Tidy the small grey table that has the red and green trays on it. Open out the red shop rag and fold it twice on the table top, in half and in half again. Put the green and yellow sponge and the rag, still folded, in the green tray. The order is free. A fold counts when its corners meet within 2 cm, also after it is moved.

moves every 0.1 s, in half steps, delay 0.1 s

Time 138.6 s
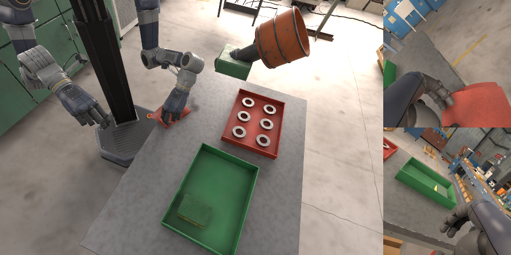C555 R437629338528594480576466444028t515526624i523568625m507568625r490540566l479539559e355639396 L491658368497600495551506586027t515475625i523432625m506432625r490460566l478461559e465641444

L497502478500526500500i501500500
L495502480500526500500
L495502482498526500500
L493502482498526500500
L493502482500526500500
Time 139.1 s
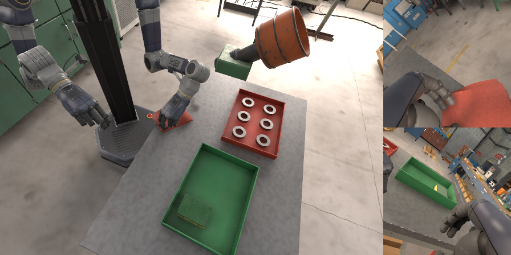C555 R437629337528594480576466444028t515526624i523568625m507568625r490540566l479539559e355639396 L490658362496600496570506571027t516474624i524432625m506432625r490460566l478461559e471638435

L493502482500526500500t499499499
L491504482500524502500
L492502484500522502500
L494502492498516500500t499500500
L496502498t499500501i499499501
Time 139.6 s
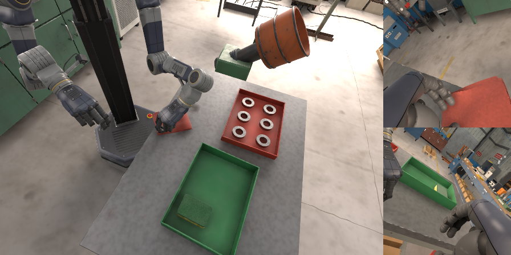C555 R437629337528594480576466444028t515526624i523568625m507568625r490540566l479539559e355640396 L488658357494600497585506552026t515474624i524432625m506432625r490460566l478461559e475634427

hold
hold
hold
L498488500500498500500t499509500i500492499m500493500
L498472502500494502500t499511500i500490499
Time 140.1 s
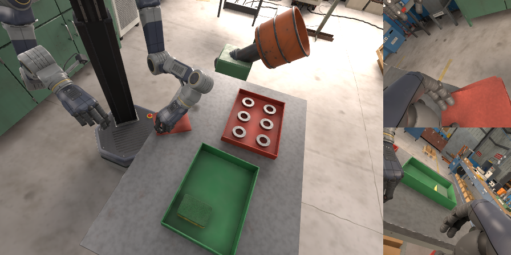C555 R437629337528594480576466444028t515526624i523568625m507568625r490540566l479539559e355640396 L488657357495600497586506551027t515474624i523432626m506432625r490460566l478461559e475634427

L500458508496484504500t500508500i500493500m500494500
L500454514494474504500t501502500i500499500
L497464518494468506500t501499500
L495476518494466506500
L493484516492464504500
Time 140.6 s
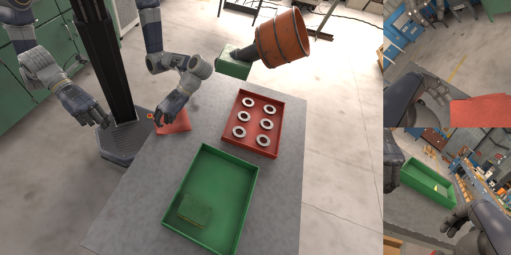C555 R437629337528594480576466444028t515526624i523568625m507568625r490540566l479539559e355640396 L488648359492599492572512568043t515482624i523424625m506424625r490460566l478461559e473636430

L491490516492464502500
L491492516492466504500
L493492516490466504500
L491492516490466502500
L491494518490466502500
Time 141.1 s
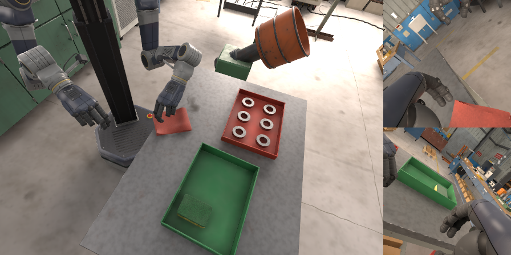C555 R437629337528594480576466444028t515526624i523568625m507568625r490540566l479539559e355639396 L486645363493598481545520587042t515482624i523424625m506424625r490460566l478461559e465641442

L491494518492466504500
L491494516492466504500
L489494516490466502500
L487496516490466500500
L487498516488466500500
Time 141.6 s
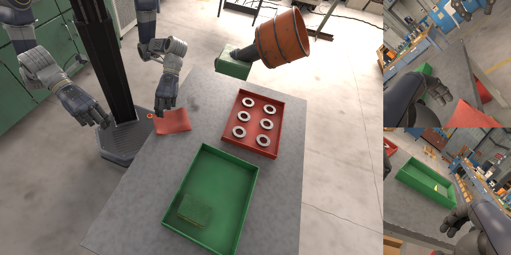C555 R437629337528594480576466444028t515526624i523568625m507568625r490540566l479539559e355639396 L483643367499595470511530595042t515482624i523424625m506424625r490460566l478461559e457642464

L485498516488466500500
L485500516488466498500
L482500515488466496500e496478576
L478502515486466496500
L478504515484466497500
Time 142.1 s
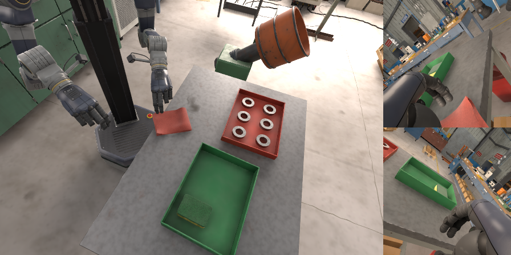C555 R437629337528594480576466444028t515526624i523568625m507568625r490540566l479539559e355639396 L479643370510592462484540590042t515482624i523424625m506424625r490460566l478461559e454638481

L478508513484468495500
L474508511486468492500
L474508511486468490500e437476522
L474508511484470491500
L472508511484470493500
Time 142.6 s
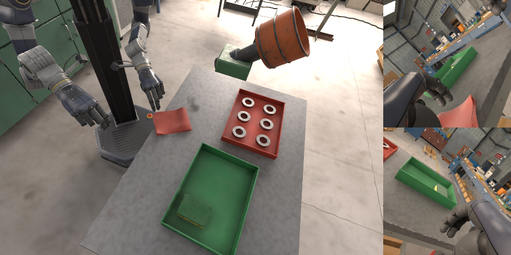C555 R437629337528594480576466444028t515526624i523568625m507568625r490540566l479539559e355639396 L474645373529584455462553575042t515482624i523424625m506424625r490460566l478461559e444631493

L472508509484468493500
L476508509484468491500
L478510509484470487500
L480514509484470485500
L482518507484470485500
